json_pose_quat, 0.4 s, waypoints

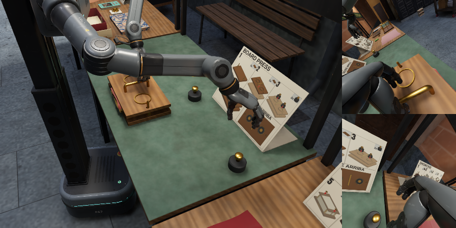R 684 -508 251, 0 0 -100, 95 -31 0, 64, tips 16 7 124, 27 87 125, 6 87 125, -16 87 121. L 320 -32 141, -11 -3 -99, -39 92 1, 48, tips 17 -15 123, 26 -79 125, 6 -79 125, -15 -79 121. Base. Camera 367 -1217 899, 7 76 -65, 99 -10 -1
{"right": {"position": [0.684, -0.508, 0.251], "rotation": [0.000, -0.810, -0.587, -0.001], "gripper": 0.064, "thumb": [0.016, 0.007, 0.124], "index": [0.027, 0.087, 0.125], "middle": [0.006, 0.087, 0.125], "ring": [-0.016, 0.087, 0.121]}, "left": {"position": [0.320, -0.032, 0.141], "rotation": [0.055, 0.198, -0.979, 0.005], "gripper": 0.048, "thumb": [0.017, -0.015, 0.123], "index": [0.026, -0.079, 0.125], "middle": [0.006, -0.079, 0.125], "ring": [-0.015, -0.079, 0.121]}, "base": [0.000, 0.000, 0.000]}

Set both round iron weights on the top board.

{"right": {"position": [0.686, -0.510, 0.228], "rotation": [0.001, -0.807, -0.591, -0.001], "thumb": [0.017, 0.008, 0.123], "index": [0.027, 0.086, 0.125], "middle": [0.006, 0.086, 0.125], "ring": [-0.016, 0.086, 0.121]}, "left": {"position": [0.380, -0.034, 0.163], "rotation": [0.045, 0.232, -0.972, 0.001], "gripper": 0.055, "thumb": [0.017, -0.012, 0.123], "index": [0.027, -0.083, 0.125], "middle": [0.006, -0.083, 0.125], "ring": [-0.016, -0.083, 0.121]}, "base": [0.000, 0.000, 0.001]}
